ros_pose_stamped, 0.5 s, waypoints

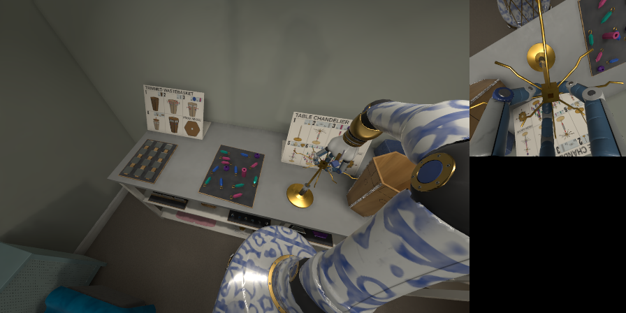R 459 -30 1109, 5 11 -99, 77 63 11, 24, tips 0 -19 145, 21 12 146, -15 8 144. Base. Head 20 52. Camera 11 177 1608, 58 21 -79, 34 -94 0
pose: {position: {x: 0.4591, y: -0.0303, z: 1.1088}, orientation: {x: -0.424, y: -0.904, z: -0.060, w: 0.000}}
gripper: {position: 0.0243}
thumb: {thumb_x: 0.0000, thumb_y: -0.0190, thumb_z: 0.1447}
index: {index_x: 0.0212, index_y: 0.0122, index_z: 0.1461}
middle: {middle_x: -0.0153, middle_y: 0.0076, middle_z: 0.1443}
base: {forward: 0.0000, left: 0.0000, turn_left: 0.000}
head: {pan: 0.348, tilt: 0.908}

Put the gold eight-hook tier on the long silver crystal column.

pose: {position: {x: 0.4585, y: -0.0305, z: 1.0966}, orientation: {x: -0.424, y: -0.904, z: -0.060, w: -0.001}}
gripper: {position: 0.0098}
thumb: {thumb_x: 0.0000, thumb_y: -0.0150, thumb_z: 0.1433}
index: {index_x: 0.0103, index_y: 0.0050, index_z: 0.1414}
middle: {middle_x: -0.0104, middle_y: 0.0082, middle_z: 0.1426}
base: {forward: 0.0000, left: 0.0002, turn_left: 0.000}
